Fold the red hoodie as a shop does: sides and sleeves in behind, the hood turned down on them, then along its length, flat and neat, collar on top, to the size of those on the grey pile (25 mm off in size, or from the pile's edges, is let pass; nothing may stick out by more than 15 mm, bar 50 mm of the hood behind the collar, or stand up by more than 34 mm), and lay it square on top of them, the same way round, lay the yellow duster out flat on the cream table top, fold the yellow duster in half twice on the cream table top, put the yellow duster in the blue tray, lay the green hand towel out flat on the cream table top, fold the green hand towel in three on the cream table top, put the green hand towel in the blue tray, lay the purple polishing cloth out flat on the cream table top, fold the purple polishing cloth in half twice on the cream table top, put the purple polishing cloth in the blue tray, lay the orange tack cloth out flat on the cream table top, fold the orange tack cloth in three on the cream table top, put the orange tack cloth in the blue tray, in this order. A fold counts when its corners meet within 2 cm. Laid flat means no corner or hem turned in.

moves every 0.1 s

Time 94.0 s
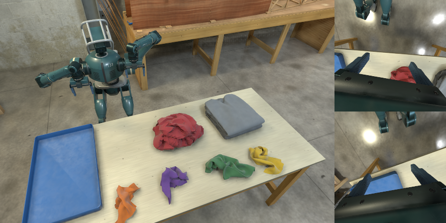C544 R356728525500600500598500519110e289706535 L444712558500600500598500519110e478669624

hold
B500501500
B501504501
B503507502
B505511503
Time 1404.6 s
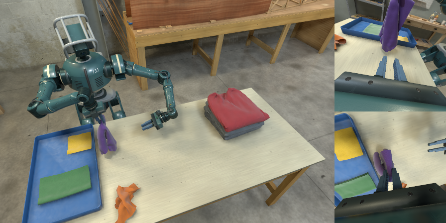C544 R408717449517598505594482528011e328690449 L461748465410534473471500596020e496710551

B500517499
B500521498
B500525498
B500528498
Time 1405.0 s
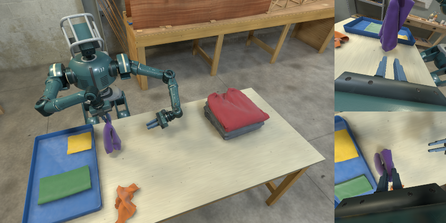C544 R416717452516599505595483528011e336689452 L470748468410534473472500596020e504710553

B500532498
B500534498
B500535498
B500536497
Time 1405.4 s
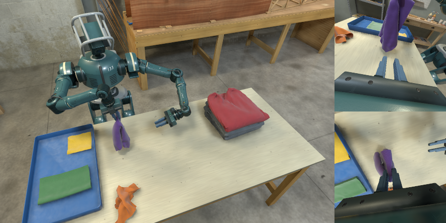C544 R430717456516599505595483527011e349689456 L484748472410534474472500596020e518710557

B500536497
B500535498
B500533498
B500531498
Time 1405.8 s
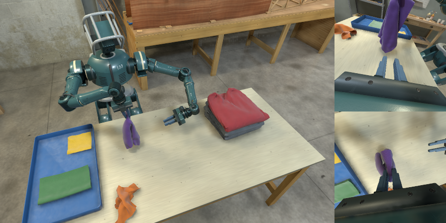C544 R444717460516599504595483527011e363689461 L498748476410534474473500596020e533710561

B500529498
B500525498
B500521498
B500516499
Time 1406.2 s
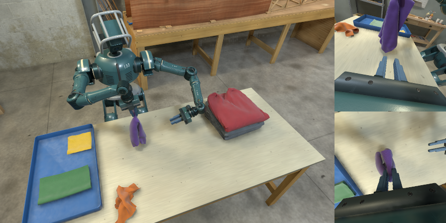C544 R453717463516599504595483526011e374689465 L507748478409534475473500596020e544710563

B500512499
B500507499
hold
hold
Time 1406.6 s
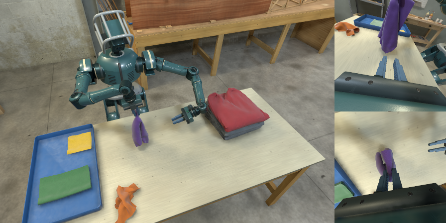C544 R456717464516599504595483526011e377689466 L510748479409534475474500596020e547710564

hold
hold
hold
hold
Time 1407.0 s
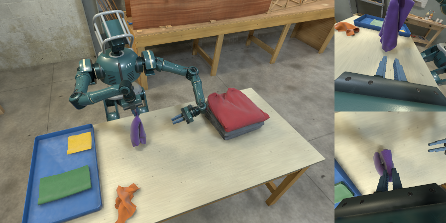C544 R456717464516599504595483526011e377689466 L510748479409534475474500596020e547710564

hold
hold
hold
hold
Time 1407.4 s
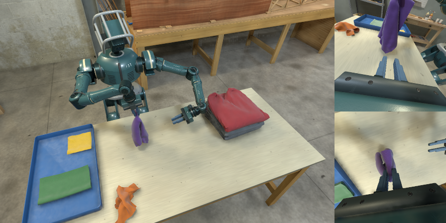C544 R456717464516599504595483526011e377689466 L510748479409534475474500596020e547710564

hold
hold
hold
hold
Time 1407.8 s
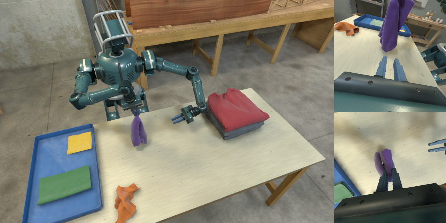C544 R456717464516599504595483526011e377689466 L510748479409534475474500596020e547710564

hold
hold
hold
hold
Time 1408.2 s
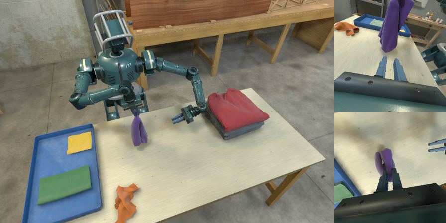C544 R456717464516599504595483526011e377689466 L510748479409534475474500596020e547710564

hold
hold
hold
hold
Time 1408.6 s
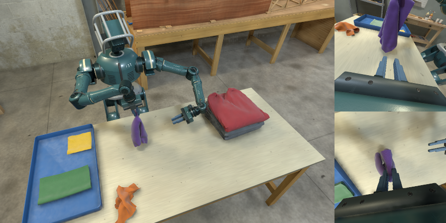C544 R456717464516599504595483526011e377689466 L510748479409534475474500596020e547710564

hold
hold
hold
hold
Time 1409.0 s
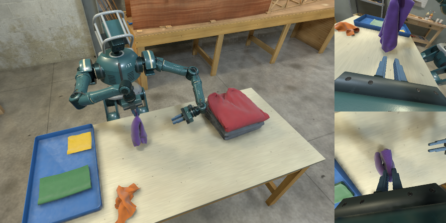C544 R456717464516599504595483526011e377689466 L510748479409534475474500596020e547710564

hold
hold
hold
hold
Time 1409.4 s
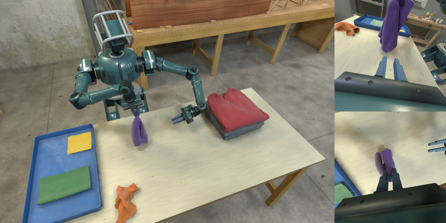C544 R456717464516599504595483526011e377689466 L510748479409534475474500596020e547710564

hold
hold
hold
hold
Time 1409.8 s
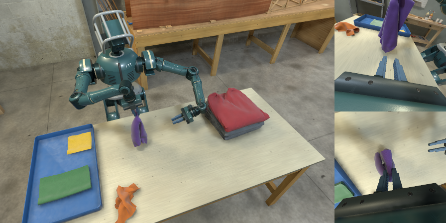C544 R456717464516599504595483526011e377689466 L510748479409534475474500596020e547710564

hold
hold
hold
R499498502501507499500
R498496503501515499500
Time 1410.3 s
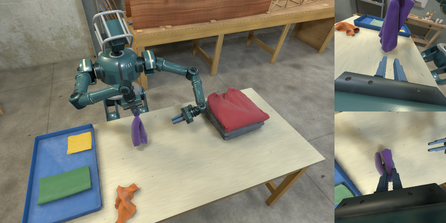C544 R456717464517598504596482522011e376689466 L510748479409534475474500596020e547710564

R497496504502518499500
R497496504502517499500
R497496504502517499500
R497495503502517499500
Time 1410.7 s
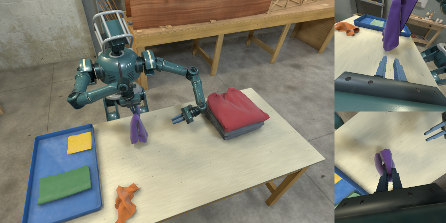C544 R455715466520598502598481494011e374689466 L510748479409534475474500596020e547710564

R497494503502517498500
R497494504501517498500
R497495504501517499500
R497496503502517499500
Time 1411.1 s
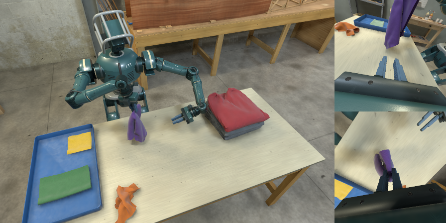C544 R453713467522598499594479472011e372688465 L510748479409534475474500596020e547710564

R497496503502517499500
R497496503502517499500
R496496503502517499500
R496496504502517498500
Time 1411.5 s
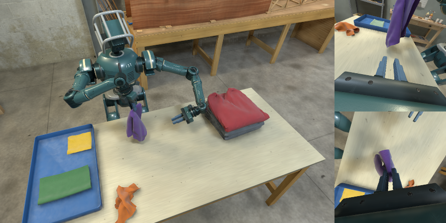C544 R452711469523597495580479445011e370686465 L510748479409534475474500596020e547710564

R497497504502517498500
R498498503503517498500
R498498502504517498500
R498498502504517498500
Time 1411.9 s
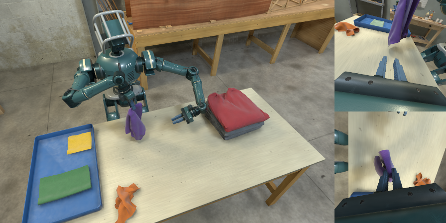C544 R451709470524597494562479424011e369686465 L510748479409534475474500596020e547710564

R498498503503517499500
R498499503503517499500
R498499503503517498500
R497498503503517498500
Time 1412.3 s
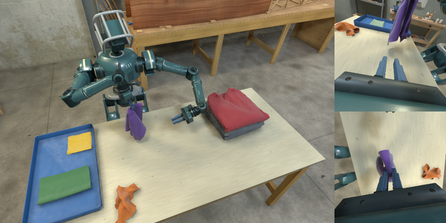C544 R450709471525597492539482410011e368685465 L510748479409534475474500596020e547710564

R497498503503517498500
R498499503504517498500
R498499503504516498500
R498498503503516498500
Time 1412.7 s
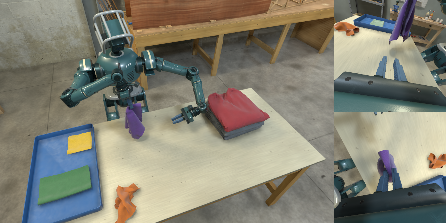C544 R449708473525596491514487402011e367685465 L510748479409534475474500596020e547710564

R498498502503517498500
R498498501503516499500
R498499501502510499500
hold
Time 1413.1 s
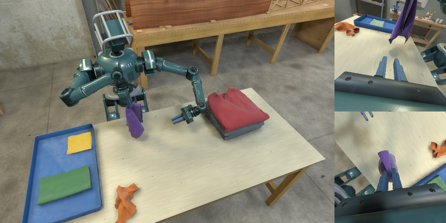C544 R448707473525596489492491401011e366684465 L510748479409534475474500596020e547710564

hold
hold
hold
hold
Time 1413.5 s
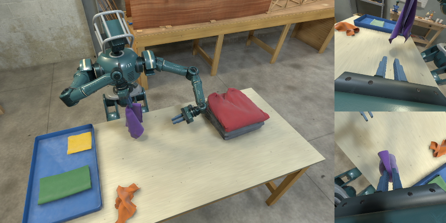C544 R448707473525596489492491401011e366684465 L510748479409534475474500596020e547710564

hold
hold
hold
hold
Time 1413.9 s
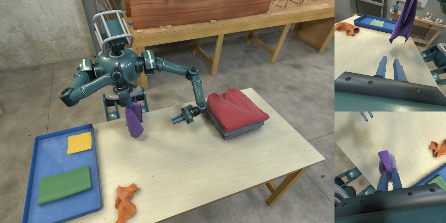C544 R448707473525596489492491401011e366684465 L510748479409534475474500596020e547710564

hold
hold
hold
hold
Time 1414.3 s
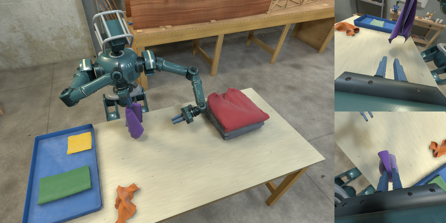C544 R448707473525596489492491401011e366684465 L510748479409534475474500596020e547710564

hold
hold
hold
hold
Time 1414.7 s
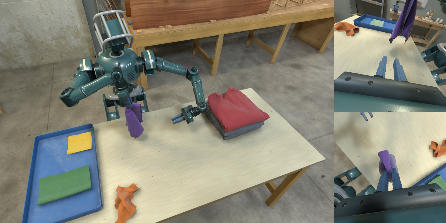C544 R448707473525596489492491401011e366684465 L510748479409534475474500596020e547710564

hold
hold
hold
hold
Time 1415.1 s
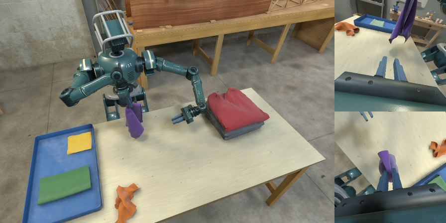C544 R448707473525596489492491401011e366684465 L510748479409534475474500596020e547710564

hold
hold
hold
hold
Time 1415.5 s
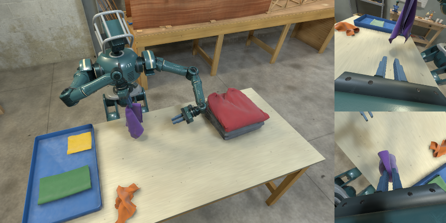C544 R448707473525596489492491401011e366684465 L510748479409534475474500596020e547710564

hold
hold
hold
hold
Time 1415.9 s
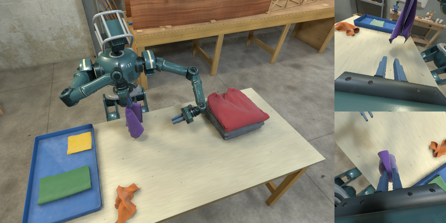C544 R448707473525596489492491401011e366684465 L510748479409534475474500596020e547710564

hold
hold
hold
hold
L484504505499499503510
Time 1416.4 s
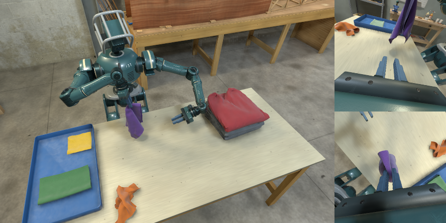C544 R448707473525596489492491401011e366684465 L510748479409534475474500596020e547710564

L467508510498498506500
L461509513498498507500
L462509513498498506500
L462509513499498506500
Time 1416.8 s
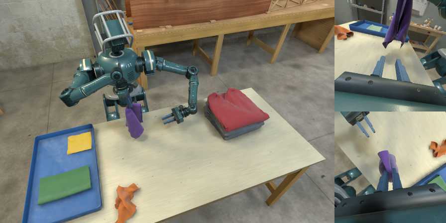C544 R448707473525596489492491401011e366684465 L494752483408525472471501596030e547713570

L462508514499497507500
L462508514498497507500
L465509513498498506500
L479506508
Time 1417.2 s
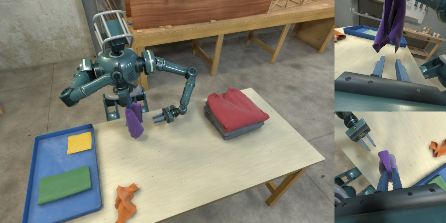C544 R448707473525596489492491401011e366684465 L476756490407515467467500594030e547716573

L493502503500500501500
hold
hold
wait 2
R499498499498493501500 L507498513498500504500
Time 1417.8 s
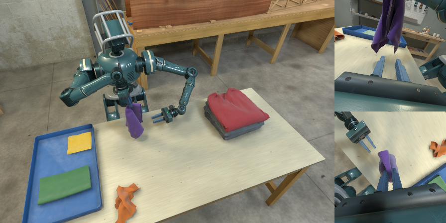C544 R448707473525596489493490401011e366684465 L476756490406513467467500594030e546717573

R497495499495486502500 L512496524497500507500
R497494499494483502500e496493501 L509497517
R497495498494483502500e493488502
R497496497495484502500 L500500500500500501500
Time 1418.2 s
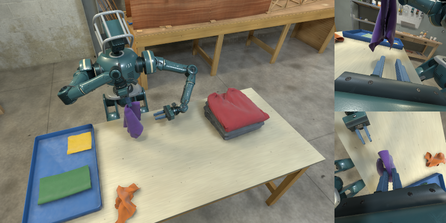C544 R446705473526596487519481404011e364681466 L479755496406508467467500594030e547715579

R497495498495483502500
R497494499494483502500
R496494498494483502500
R496495498494483502500
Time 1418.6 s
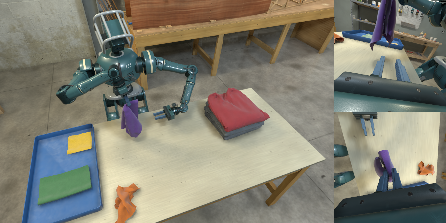C544 R445703472527595485544474414011e363680466 L479755497406507467467500594030e547715579

R496495499494484502500
R496495499494484502500
R496495499495483502500
R497495498495483502500
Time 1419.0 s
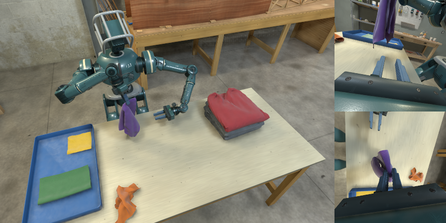C544 R443701471528595484565469431011e361679466 L479755497406507467467500594030e547715579

R497495498494484502500
R497495498494484502500
R497495499494483502500
R497495499495483503500
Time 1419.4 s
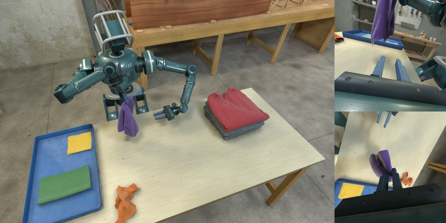C544 R442698471529594482582466453011e359679466 L479755496406507467467500594030e547715579

R497495499494485503500
R497496499494485503500
R497497499494485503500
R497496499494485503500
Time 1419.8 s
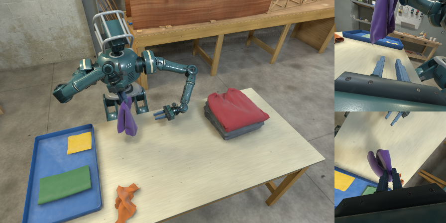C544 R440697470529594481591466477011e358678466 L479755496406507467467500594030e547715579

R497496499494485503500
R498496499494484503500
R498495499494484503500e494491502
R497495499494485503500e491486504
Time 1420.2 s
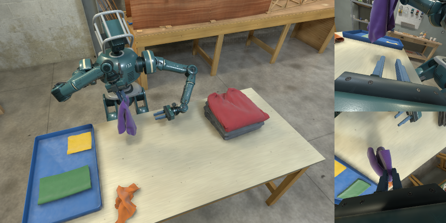C544 R439694470530593479595470503011e357676467 L479755496406507467467500594030e547715578

R497496500494485503500
R497496499494485503500
R498496499494485503500
R498495499494484503500
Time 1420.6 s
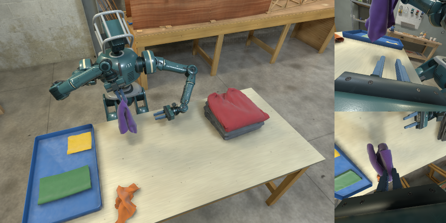C544 R438693469531592478593476528011e355674467 L479755497406507467467500594030e547715578

R497495500494484503500
R497496499494485503500
R498496499494485503500
R498497499493485503500
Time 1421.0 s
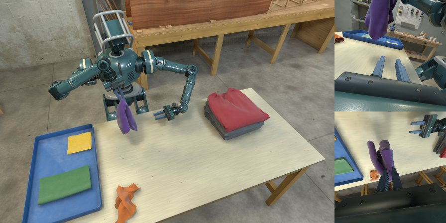C544 R437691469532592477585482549011e353674468 L479755497406507467467500594030e547715578

R497498499493485504500
R497498498494484504500
R497498498494484504500
R497499499494485504500
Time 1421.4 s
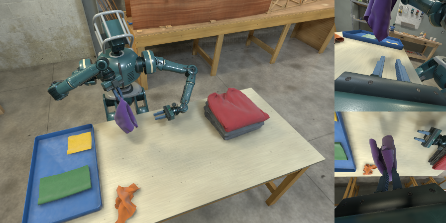C544 R435690468533591475569494572011e352675468 L479755496406507467467500594030e547715578

R497499499494485504500
R498498499494485504500
R498498499494484504500
R497499499494484504500
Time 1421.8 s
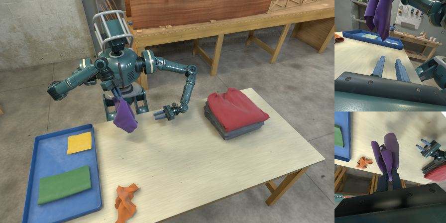C544 R434689468534591475550506587011e351675468 L479755497406507467467500594030e547715578

R496499500494485504500
R496498499494485504500
R497498499494485503500
R498499499494485503500
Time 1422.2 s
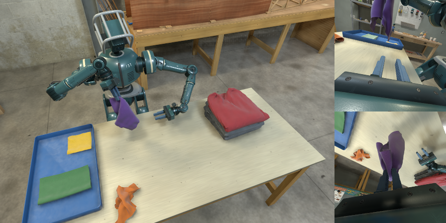C544 R433689467535590474527516595011e350676468 L479755497406507467467500594030e547715578

R498499499494485504500
R498499500496491503500
R499499500
hold
